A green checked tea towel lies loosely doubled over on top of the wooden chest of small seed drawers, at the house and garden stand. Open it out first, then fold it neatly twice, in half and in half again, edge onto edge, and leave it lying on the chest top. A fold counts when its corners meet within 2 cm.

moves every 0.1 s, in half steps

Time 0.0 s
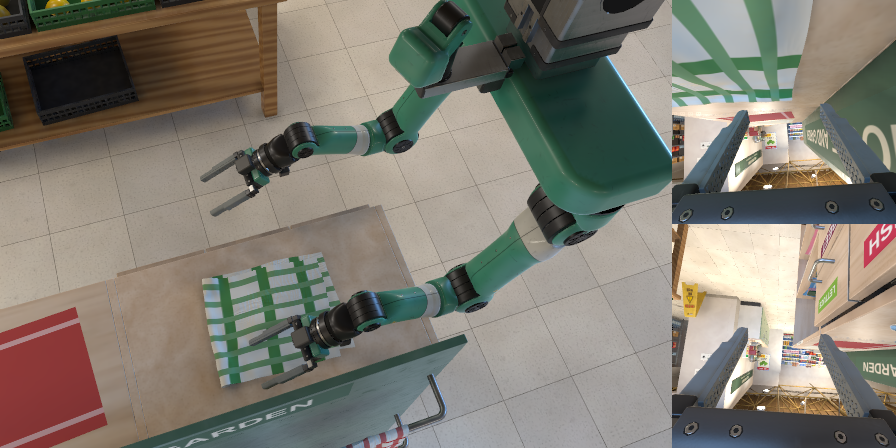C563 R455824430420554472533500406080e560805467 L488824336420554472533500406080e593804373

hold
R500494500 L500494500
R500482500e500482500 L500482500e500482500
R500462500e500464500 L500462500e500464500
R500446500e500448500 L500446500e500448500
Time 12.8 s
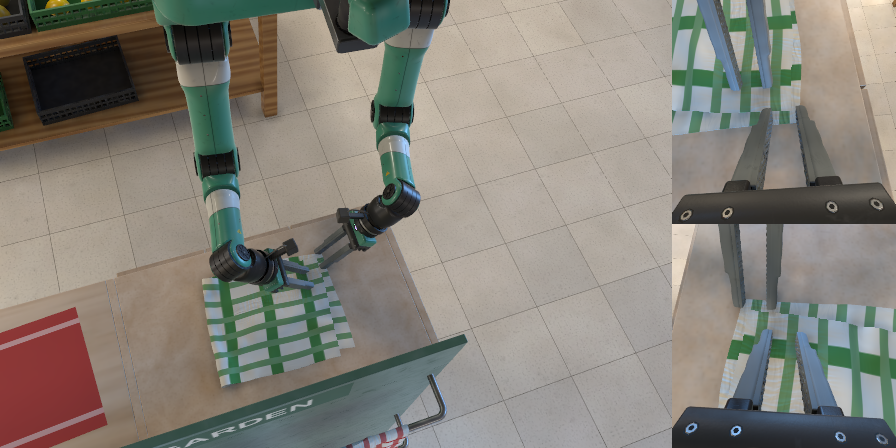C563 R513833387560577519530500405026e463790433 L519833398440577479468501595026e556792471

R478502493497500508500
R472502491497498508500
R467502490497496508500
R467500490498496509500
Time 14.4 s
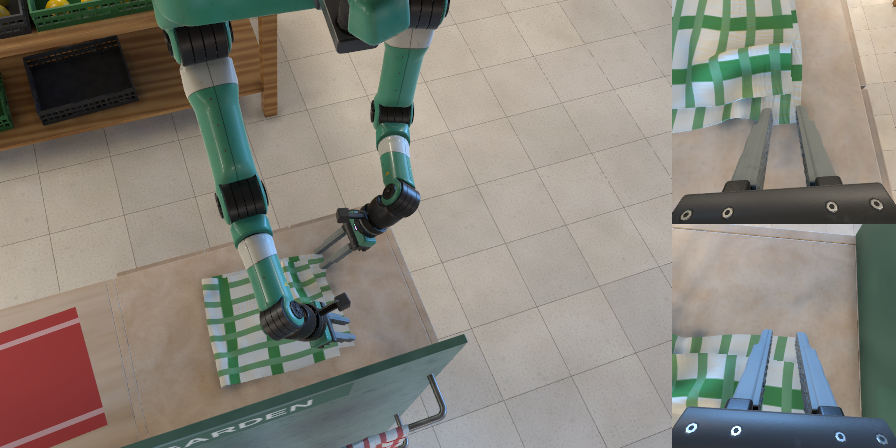C563 R535827355555582519531501405026e479768399 L519833398440577479468501595026e556792471

R517546478
R505538491
R500526497
R498518499
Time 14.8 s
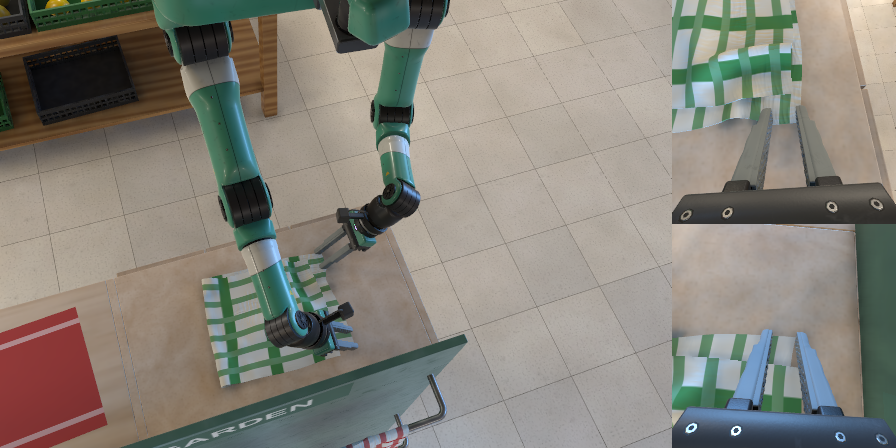C563 R536833353555582517530500405026e481763395 L519833398440577479468501595026e556792471

hold
hold
hold
hold
R499504504502498501490 L501510498504498495490
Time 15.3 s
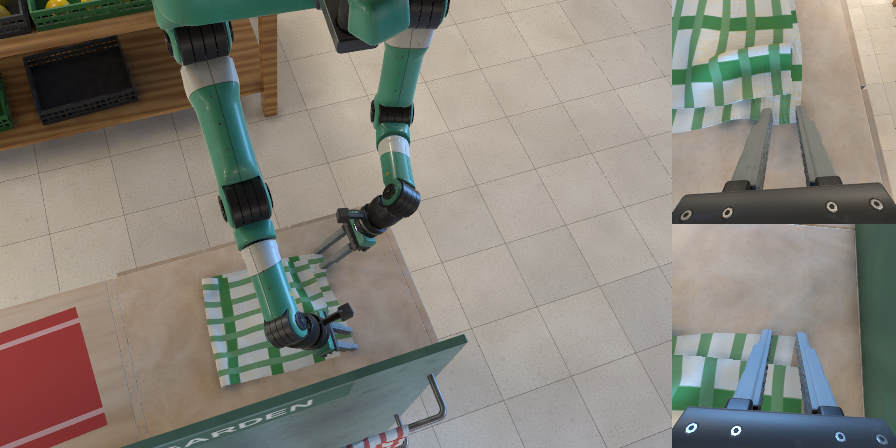C563 R537833353555582517530500405026e481762395 L519833398440577479468501595026e556792471

R500504507502498501490 L502506497506498495490
R497504510502498501490 L505506494504498495490
R497504513500498500492 L503506492502500497490
R495504516500500500492 L505506491501500498492
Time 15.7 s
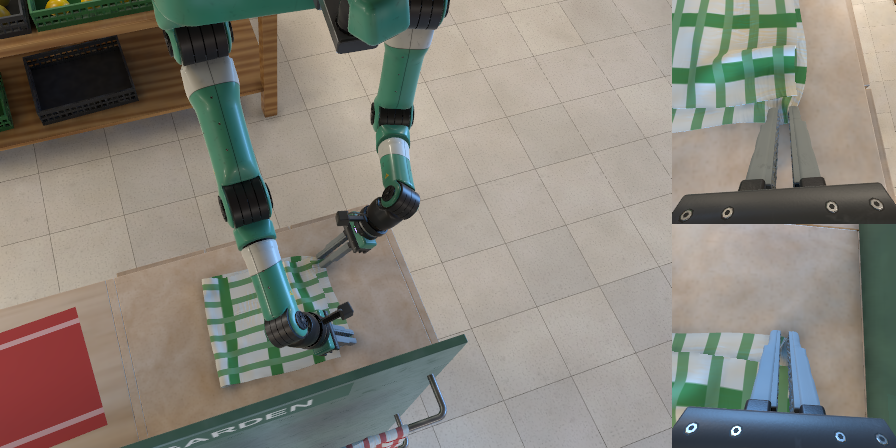C563 R536833354555582518531500405006e481763395 L519833397442579480467500594007e556792469

R495504516 L505506491503500500495
R495504514502500501495 L505506491
R496504512 L503506492501498498500
hold
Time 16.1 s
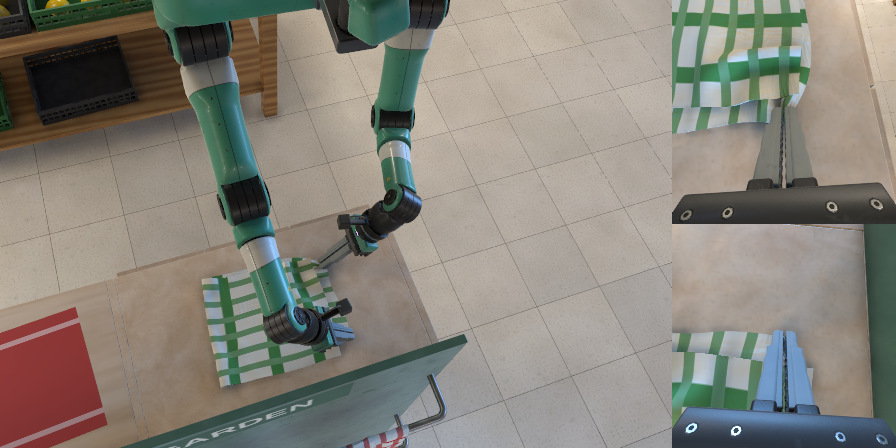C563 R536833356555582518531500405002e480766398 L520833395441578480467499594003e556791467

L501506498
hold
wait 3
R499490504500502500500 L502490501500502500500
R498470503501502498500 L499472502
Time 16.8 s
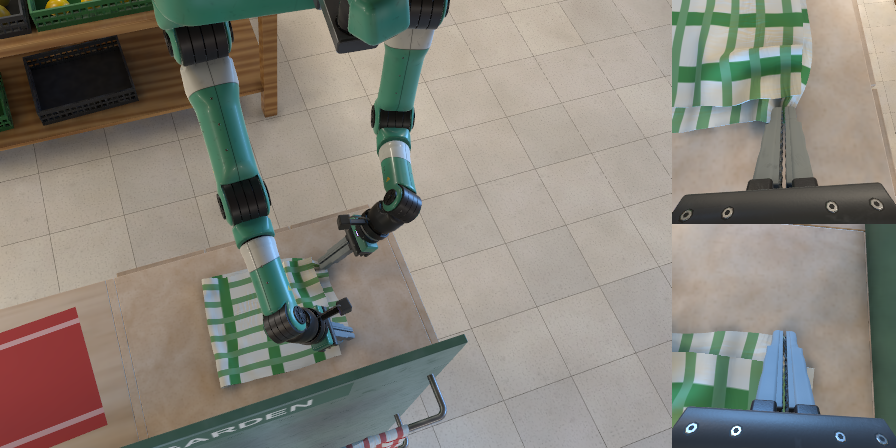C563 R536833356554582518531500405002e480767399 L520833395442579480467499594003e556791467

R496436502501506496500 L496438499498502503500
R490406497502508491500 L490408497496502505500
R475386493504512485500 L473388492495502509500
R458376486506514479500 L458380486496502512500
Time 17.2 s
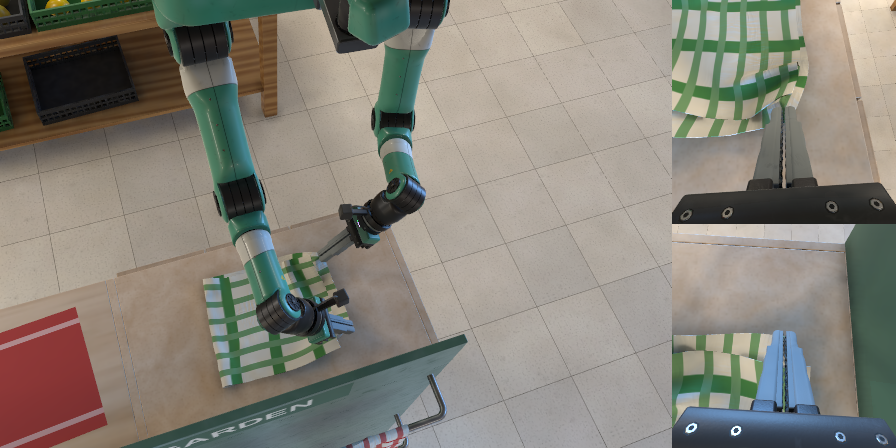C563 R534820356559580515526499404002e477771402 L519820395440577479468500595003e556791464

R439378478508516473500 L437382480495504519500
R425384473510516467500 L427388474494504521500
R412392470508518463500 L415396470493504525500
R406396465508518460500 L407402467492504527500
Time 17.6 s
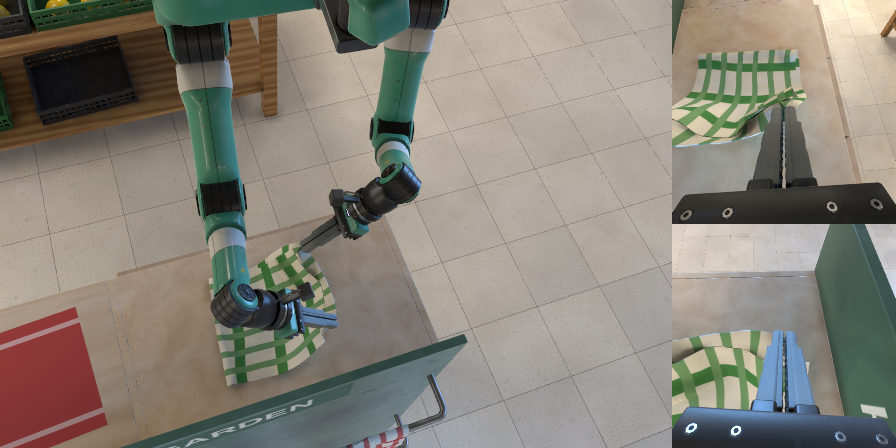C563 R523800352572568512517500401002e468772401 L507801391431569478469500595003e554789455

R400402463505520461500 L403406466491506528500
R396404461505520461500 L400410463491506528500
R394408461504520462500 L398412462491504528500
R392408460502520464500 L396412461492504527500
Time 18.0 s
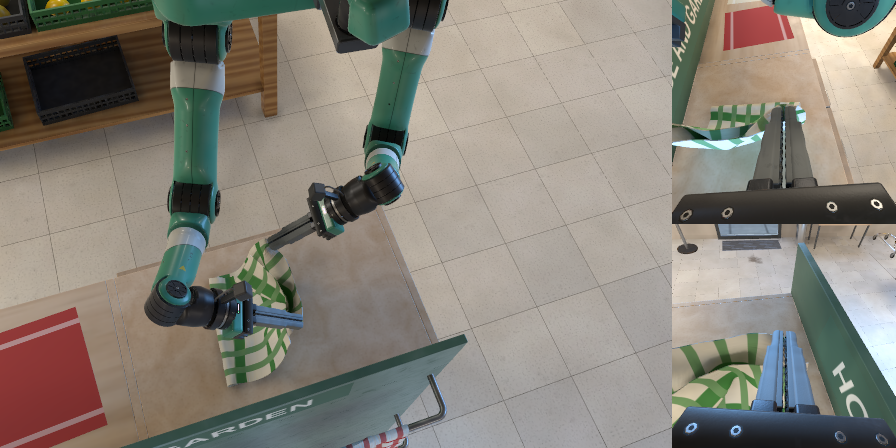C563 R506784345586550505505500400002e455771399 L491786385421557477472500596003e550785446

R392410460500520467500 L396414461492502527500
R392410460499522472500 L395414460492504527500
R392410460499522474500 L394414461493502525500
R392410460497522478500 L394412461493502525500
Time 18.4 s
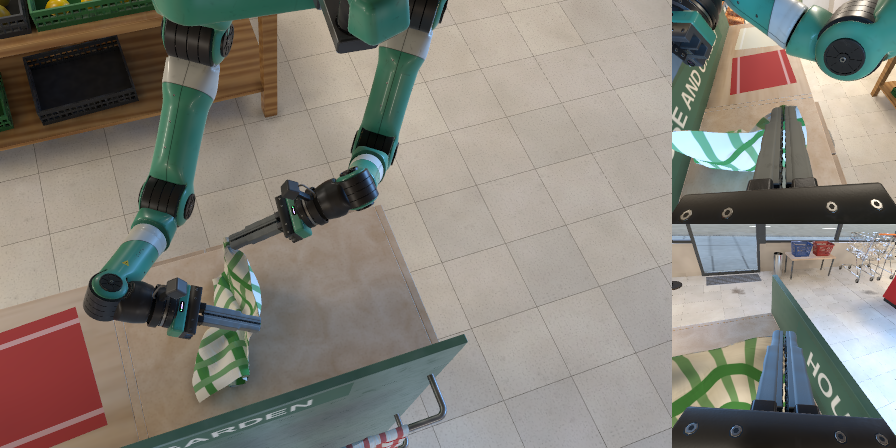C563 R488769339594534493493500400002e444767397 L473771378413544477474500597003e543780438

R393408458497522478500 L396410461493502525500
R395406460496524479500 L396410461493502525500
R396404461496526479500 L398408459492502527500
R398402462496528479500 L399406460492502527500
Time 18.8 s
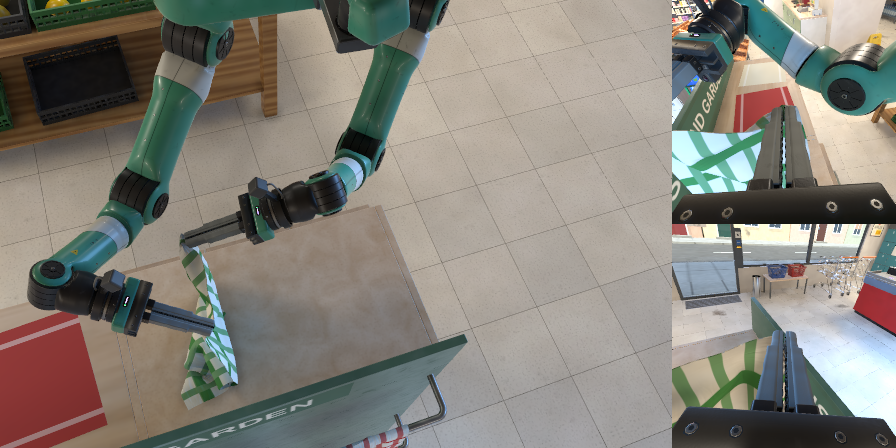C563 R470753332595522480480500402002e433760395 L455756372407530477476500597003e534772430

R400398463495526481500 L402402463494502528500
R402394463495526481500 L407398464494502528500
R408388465493526482500 L411392465493502525500
R414384467495526484500 L416388465493500525500
